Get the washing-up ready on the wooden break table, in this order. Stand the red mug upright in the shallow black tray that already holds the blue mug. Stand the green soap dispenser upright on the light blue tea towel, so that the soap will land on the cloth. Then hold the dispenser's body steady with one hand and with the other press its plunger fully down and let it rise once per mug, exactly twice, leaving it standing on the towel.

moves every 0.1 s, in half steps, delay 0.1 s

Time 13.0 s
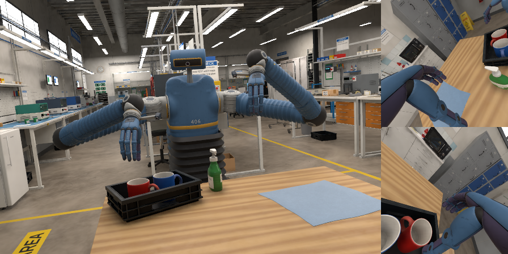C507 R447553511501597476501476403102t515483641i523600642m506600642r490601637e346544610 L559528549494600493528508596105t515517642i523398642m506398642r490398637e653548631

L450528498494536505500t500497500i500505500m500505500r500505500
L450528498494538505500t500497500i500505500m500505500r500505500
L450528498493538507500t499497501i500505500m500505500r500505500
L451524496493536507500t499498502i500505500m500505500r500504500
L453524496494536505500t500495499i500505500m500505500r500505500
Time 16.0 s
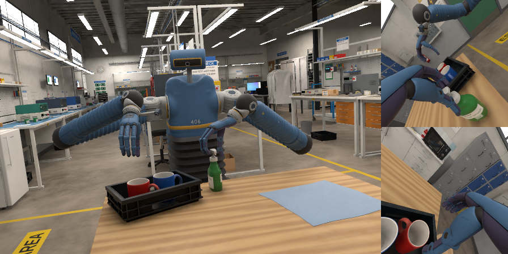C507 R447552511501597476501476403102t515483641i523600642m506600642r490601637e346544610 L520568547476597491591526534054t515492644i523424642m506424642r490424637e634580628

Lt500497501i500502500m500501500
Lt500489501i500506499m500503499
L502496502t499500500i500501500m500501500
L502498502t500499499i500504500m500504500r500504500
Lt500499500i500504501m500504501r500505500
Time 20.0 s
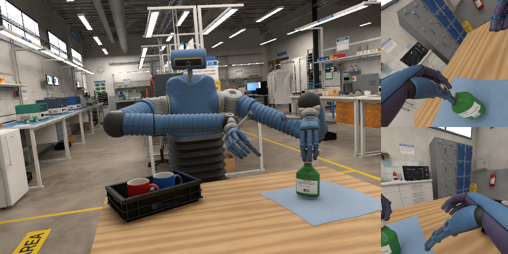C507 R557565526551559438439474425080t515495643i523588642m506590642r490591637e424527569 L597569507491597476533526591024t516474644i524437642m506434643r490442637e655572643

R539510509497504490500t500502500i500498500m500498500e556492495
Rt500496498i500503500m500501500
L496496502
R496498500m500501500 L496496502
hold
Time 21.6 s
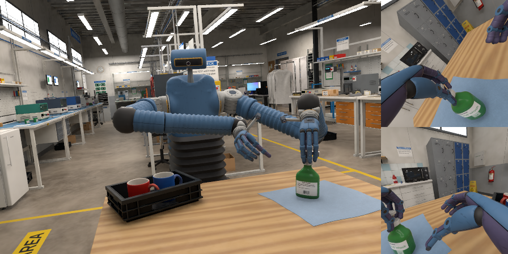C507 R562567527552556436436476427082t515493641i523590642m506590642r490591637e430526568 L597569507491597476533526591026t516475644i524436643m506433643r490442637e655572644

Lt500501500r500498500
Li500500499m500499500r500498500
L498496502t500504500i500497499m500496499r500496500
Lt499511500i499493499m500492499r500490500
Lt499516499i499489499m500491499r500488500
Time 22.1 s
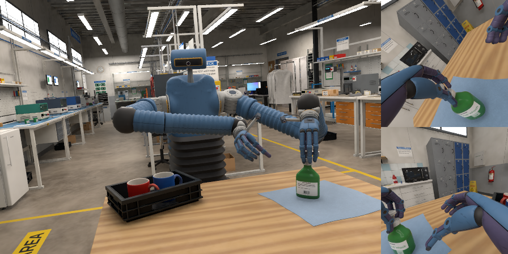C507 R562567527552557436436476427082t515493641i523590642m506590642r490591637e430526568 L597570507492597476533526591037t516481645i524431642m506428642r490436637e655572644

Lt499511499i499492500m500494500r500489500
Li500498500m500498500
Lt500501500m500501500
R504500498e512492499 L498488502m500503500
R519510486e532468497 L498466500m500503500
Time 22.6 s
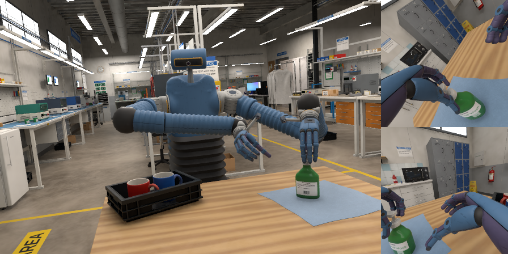C507 R563567526552556436436476427082t515493641i523590642m506590642r490591637e431525568 L597569507492597476533526591052t515492644i524425642m506423642r490425637e655572644

R538524475e562448499 L498442500m500503500
R557536465e584442501 L496422500
R567540458e591470502 L496422502502500500500t500497500i499502500m500502500r500503500
R567544460e587512503 L496452500512500497500t500495500i499504500m500505500r500505500
R567542458e583536505 L495478492519500492500t500495500i500504500r500505500
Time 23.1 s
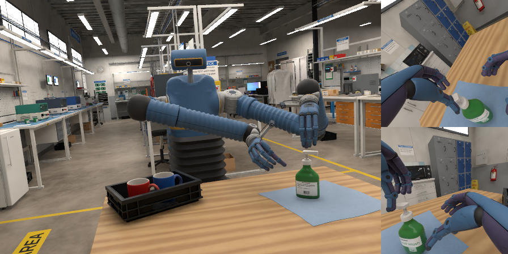C507 R578577517552556436436476427082t515493641i523590642m506590642r490591637e450516568 L597554507492597479533522592046t515489644i523427642m506428642r490428637e654564638

R572542456e581548507 L493484489525502490500t500495500i500504500m500505500r500505500
R569538458t500502500i500497500m500497500r500497500e579550509 L495484492527500490500t500495500i500504500m500505500r500505500
R556534469i500499500m500499500r500496500e567542510 L498488496523500492500t500495500i500504500m500505500r500505500
R540514478500500500500t500507502i500496500m500498500r500495500 L496484496513500493500t500495500i500504500m500505500r500505500
R527508490t500501500i500498500m500498500r500499500 L496488500506500495500t500495500i500504500m500505500r500505500
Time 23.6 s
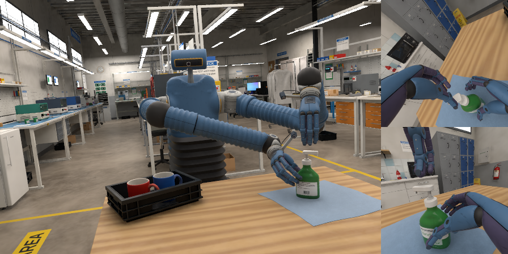C507 R595586507552557436437476427077t515496642i523588642m506589642r490587637e467523570 L597552506499600499534501594030t515480644i523434642m506436642r490436637e648553628

R516506495t500501500i500499500m500499500r500498500 Lt500495500i500504500m500505500r500505500
Rt500507502i500496500m500497500 Lt500495500i500504501m500505500r500505500
Rt500501500i500499500m500499500r500499500 Lt500495500i500504501m500505500r500505500
Rt500501500i500497500m500496500r500498500 Lt500495500i500505500m500505500r500505500
Rt500502500i500495500m500495500r500495500 Lt500496500i500506500m500505500r500505500
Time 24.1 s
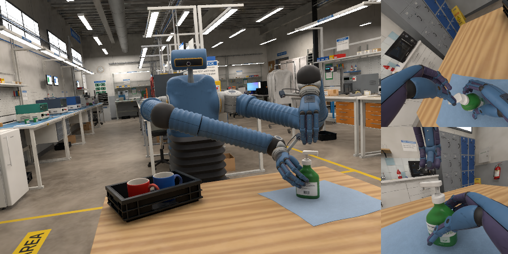C507 R597588506552557436436476427071t515499643i523584642m506585642r490585637e469525571 L597551506500600500534500594015t515472644i523441643m506444642r490444637e648553628

Rt500504501m500495500 Lt500496500i500506500m500505500r500505500
Rt500505501i500495500m500495500r500495500 Lt500497499i500505500m500505500r500505500
Rt500499500i500495500m500495500r500495500 Lt500497499i500506499m500505500r500505500
Ri500495500m500495500r500495500 Lt500496499i500506500m500505500r500505500
Ri500499500m500495500r500495500 Lt499495499i500505500m500504500
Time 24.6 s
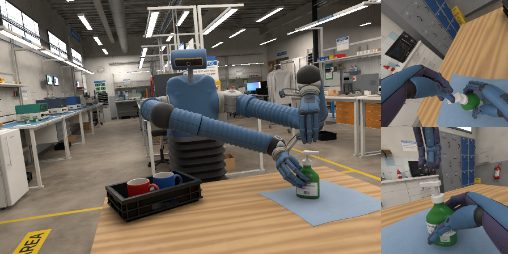C507 R597588506552557436436476427061t515501643i523576643m506577642r490576637e469525571 L597551506500600500534500594000t515466644i523450642m506452642r490452638e648553628

Rm500495500r500495500 Lt499496499i500505500
Rt500499500m500495500r500495500 Lt500495500i499503499m500502499
Rt500505501i500496499m500499499 Lt501487499i498507497m500505498
Rt501514502i499491498m500498498r500499500 Lt502479497i497510495m500507497
Rt501522503i499488497m500496498r500497499 Lt502477496i497511494m500507496
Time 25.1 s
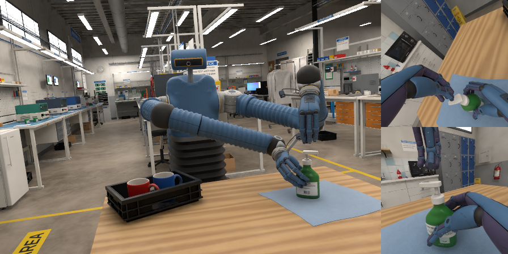C507 R597588506552557436437476427057t515502643i523574642m506574642r490572638e469525571 L597551506500600500534500594000t515461643i523453642m506454642r490454638e648553628

Ri499489498m500494499 Lm500507496
Rt500519502i499486497m500491498 L496496502t502482497i498510495m500506497
L494494503t502480497i498511495
Rr500495499 Lt502481497
hold
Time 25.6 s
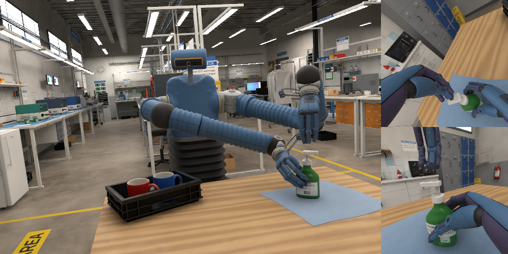C507 R597588506552557436437476427054t515505644i523574642m506573642r490572638e469525571 L596551506500600500534500594000t515460643i523453642m506454642r490454638e648553627

Lt502480496m499507496
hold
Lt502481497
Lt502483497i498510495m500506497
Li498511495
L496500500t502477495i497513494m500508496
L498514500t502478496m499507496
L498526500t502483497i497510495m499506497
L498530502t502484497
L498530502t502482497i498511495
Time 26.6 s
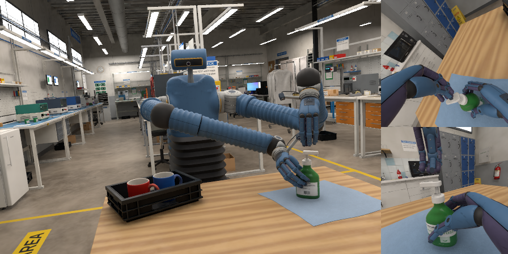C507 R597588506552557436437476427054t515505644i523574642m506573642r490572638e470525571 L596556506500600500534500594000t514459643i523453642m505454642r490454638e648556628

L500530504t502483497
L500528504t502486498i498509496m500505497e503514508
L498528504t501488498i498507497m500504498
L496528502t502486498i498508497m500505498
L498524502t502484498i498508497
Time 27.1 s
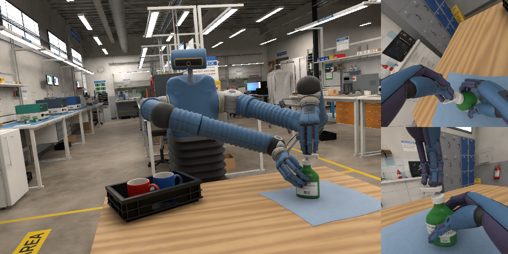C507 R597588506552557436437476427054t514505644i523574642m506573642r490572638e470525571 L596561506500600499534501594000t514461643i523455641m505455642r490454638e649558630

hold
Lt502484498
Lt502481497i497508497m500505498
L498516502
Rt501518502m500493498 L498496502
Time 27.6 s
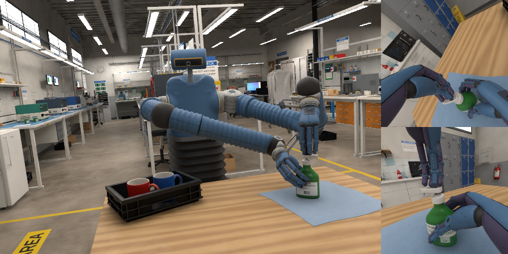C507 R597588506552557436436476427054t514505644i523574642m506573642r490572638e470525571 L596561506500600499534501594000t514461643i523455641m505455642r490454638e649558630

L498478502
L496464502t502484498i498508497m500505498
L496464502t502487499i499507497m500504498
L496468502t502488499
L496480502t502483497i498510495m500506497
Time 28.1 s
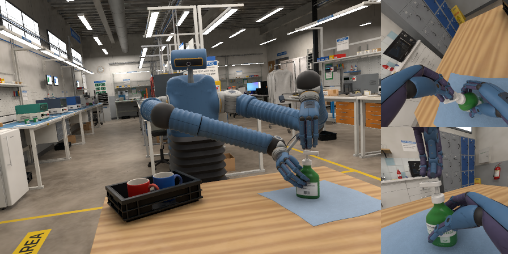C507 R597588506552557436436476427053t515505644i523574642m506573642r490572638e470525571 L596555506500600500534500594000t515460643i524454643m505454643r490454638e648555628

L498494502t502476495i496513494m500508496
L498506500t502478495i496512494m500507496
L496520500t501489498i497507497m500504498
L494528501t501493499i498505498m500503498
L496530502t501497500i499504499m501502499
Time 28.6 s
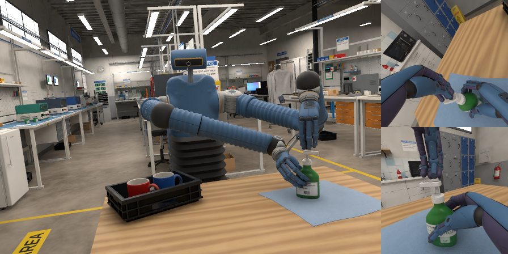C507 R597588506552557436437476427053t515505644i523574642m506573642r490572638e469525571 L596558506500600500534500594000t514460643i523454643m505454642r490454638e648557629

L498528502t501492499i499506497m501503498
L498530500t502483498i498509496m500505498
L498528500t502481497i497509496m499506497
L500522500t502480497i497509496
L500522502
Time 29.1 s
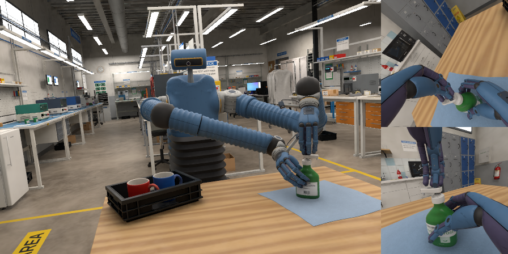C507 R597588506552557436436476427053t514505644i523574642m506573642r490572638e470525571 L596562506500600499534501594000t514461643i523456641m505455642r490454638e648559630

Rt501516501i499487497 Lt503479496
Lt503478496i497509496
Rt501524502i499483496m500491498r500494498 L500514500t503477496i497510496m500506497
Rt502536501i498479494m500489497r500493498 L500490502t503484498i498507497m501504498
Rt502536501i498478494m500488497 L500462504t503483498i498508497e499478490
L503436506t502484498e499466488
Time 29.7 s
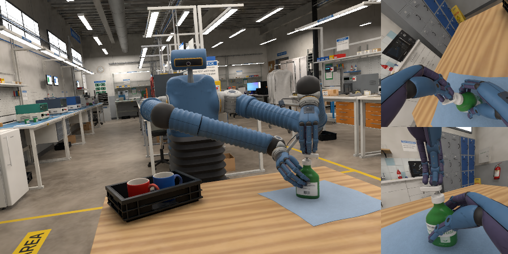C507 R597588506552557436436476427052t514507645i523574642m506573643r490572638e470525571 L596558506500600500534500594000t514459643i523454642m506454642r490454638e648557629

Ri498477493 L507420511t502486498i498508496e501462490
L518408527t501497500i499501498m500498499r500494500
Rt500521501i498484496m500491497r500495499 L534410543t500513502i500489500m500487501r500490500
Rt500505501i500496500m500498500r500499500 L549422558t500521501i501485500m500489499r500485500
Rt500499500i500501500m500501500r500501500 L560436567t500520501i501486500m500486500r500487500
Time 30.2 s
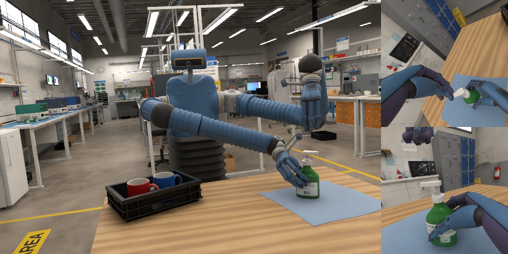C507 R597588506552557436437476427053t515507645i523575643m506574643r489573638e470525571 L604538514500600500534500594012t515470645i523444642m506444642r490444637e654547632

L568452570i500492500
Ri500501500m500501500r500501500 L566464565
Rt500501500m500501500r500501500 L551476552i499499500
Rt500498500i500503500m500504500r500504500 L531484537
Rt500492498i500509499m500510499r500510499 L512490521
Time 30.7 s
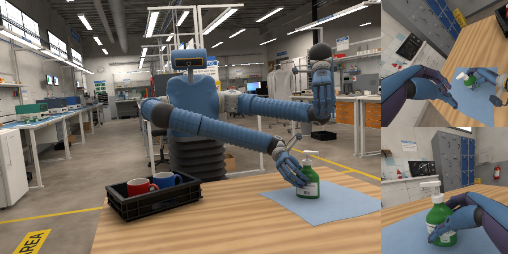C507 R597588506552557436436476427058t515504644i523578643m506577643r489576638e469525571 L618530529500600499534500594030t514481645i523436642m506436642r490436637e664546643

Rt500487497i500512499m500511499r500513499
Rt500486497i500511499m500511499r500513499
Rt500492499r500508500
Rt500498500
R492492505t500502500 L498496502t500503500i500497500m500498500r500497500
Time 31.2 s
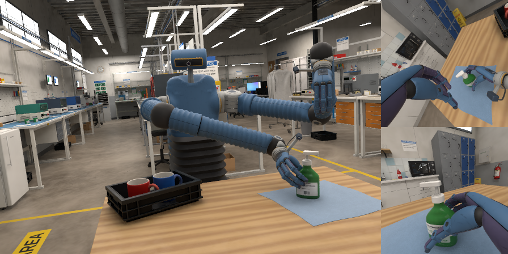C507 R597588506552557437437476426087t515489642i523591642m506591642r489592637e469525571 L619530530500600500534500594030t514481645i523436642m506436642r490436637e665545644

R477480514 Lt500507500i500494500m500494500r500493500
R460466524 Lt500510499i500491500m500491500r500491500
R445452533 Lt500511499i500490500m500490500r500490500
R435444538t500498502i500503500m500503500r500503500 Lt500511499i500489500m500489500r500490500
R433434538t500494500i500507500m500507500r500507500 Lt501511498i500489500m500489500r500489500
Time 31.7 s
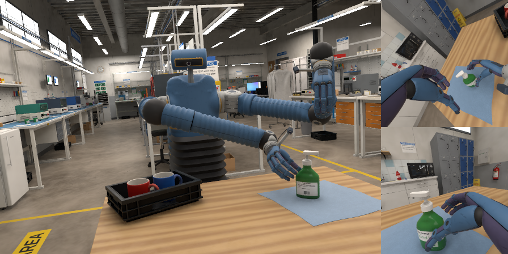C507 R586579512552557436437476427086t515491642i523592642m506592642r489593637e458518569 L619530530500600500534500594057t514494644i523423642m506423642r490422638e665545644

R437430538t501492500i500509500m500509500r500509500 Lt501511498i500489500m500489500r500489500
R441426535t500488498i500510500m500510500r500510500 Lt500511498i500489500m500490500r500489500
R443424533t500489497i500510500m500510500r500510500e452444504 Lt500510501i500490500m500490500r500489500
R443426533t500489496i500510500m500510500r500510500e457420512 Lt500510500i500490500m499490500r500490500e500498498
R445432533e461426511 Lt500512499i500490500m499489500r500490500
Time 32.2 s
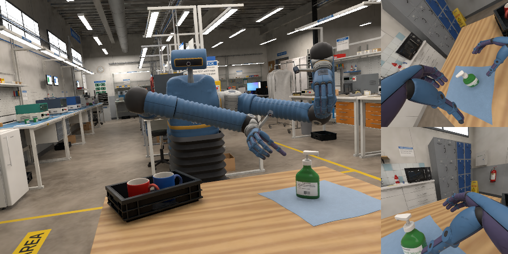C507 R571561521552557436437476426116t515476640i523608642m506608642r489609638e442501570 L619530530500600500534500594090t515510643i523406642m506406642r490404638e665545644

R456446526 Lt500512498i500489500m500489500r500490500
R471466517 Lt500511497i500489500m500489500r500489500
R484482505 L498496500t500509497i500491500m500491500r500491500
hold
hold
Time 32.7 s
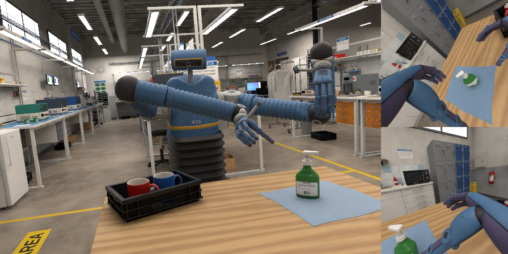C507 R564553525552557436437476427116t515473639i523611642m506611642r489612638e435494571 L619530530500600500534500594116t515526639i523390643m506390642r490389638e665545644

hold
hold
hold
R498496502
hold
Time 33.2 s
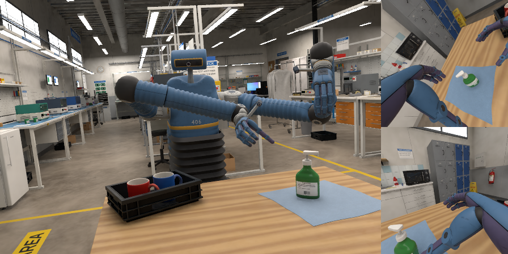C507 R564553525552557436436476427116t515473639i523611642m506611642r489612638e435494571 L619529530500600500534500594116t515527639i523389643m506389642r490389638e665545644

hold
hold
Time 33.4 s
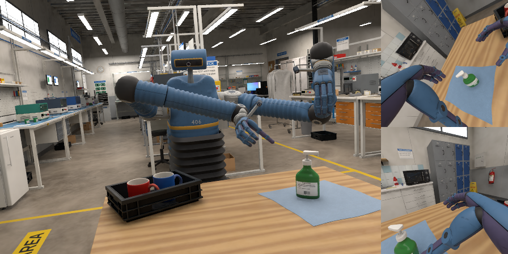C507 R564553525552557436437476427116t515473639i523611642m506611642r489612638e435494571 L619530530500600500534500594116t515527639i523389643m506389642r490389638e665545644

hold
hold
hold
hold
hold
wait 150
done
